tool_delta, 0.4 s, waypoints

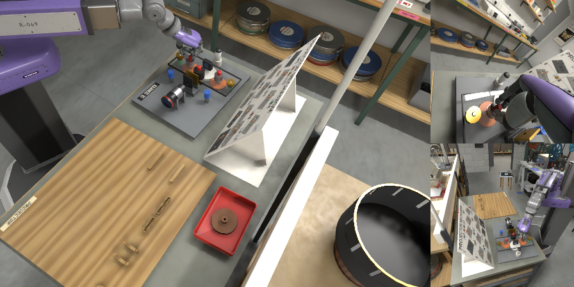R -42 757 883, 0 100 0, 98 0 18, 8, tips 15 35 122, 25 58 122, 6 59 122, -7 29 66, -17 31 58. Base. Camera 842, 5 83 56, 100 -6 0

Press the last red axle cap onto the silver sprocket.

R501501501500500500503t500499500i500501500m500502500r500500502l500500501 B500500500
